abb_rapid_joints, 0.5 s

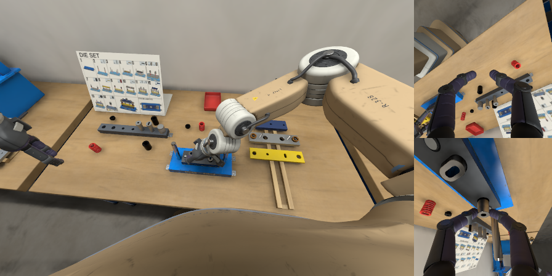R joints 87 8 -111 112 -49 -36 48, 354 12 90, 35 40 -85, -71 70 3, 18, tips 0 -17 145, 0 18 146. L joints 132 60 -123 118 -84 18 8, 327 398 235, 0 0 -100, 71 71 0, 24, tips 0 20 146, 0 -20 147. Torso joints 539. Base. Head -9 56. Camera 89 -9 596, 55 -9 -83, -15 -99 0
T_ROB_R: MoveAbsJ [86.9,7.7,-111.0,111.5,-48.5,-35.9,48.2], vmax, fine, tool0;
T_ROB_R: g_MoveTo 17.9;
T_ROB_R: Set_thumb [0.0,-16.6,145.3];
T_ROB_R: Set_index [0.0,17.9,146.4];
T_ROB_L: MoveAbsJ [131.7,59.6,-123.4,117.8,-83.6,18.3,8.3], vmax, fine, tool0;
T_ROB_L: g_MoveTo 24.2;
T_ROB_L: Set_thumb [0.0,20.5,145.9];
T_ROB_L: Set_index [0.0,-20.3,146.6];
Set_torso [539.4];
Set_base [0.0,0.0,0.0];
Set_head [-8.7,56.3];

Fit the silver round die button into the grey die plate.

T_ROB_R: MoveAbsJ [85.6,7.6,-111.6,110.1,-47.3,-35.8,46.5], vmax, fine, tool0;
T_ROB_R: g_MoveTo 3.1;
T_ROB_R: Set_thumb [0.0,-3.8,140.3];
T_ROB_R: Set_index [0.0,-4.0,137.5];
T_ROB_L: g_MoveTo 24.5;
T_ROB_L: Set_thumb [0.0,21.0,145.9];
T_ROB_L: Set_index [0.0,-21.1,146.7];
Set_base [-0.1,-0.2,0.0];
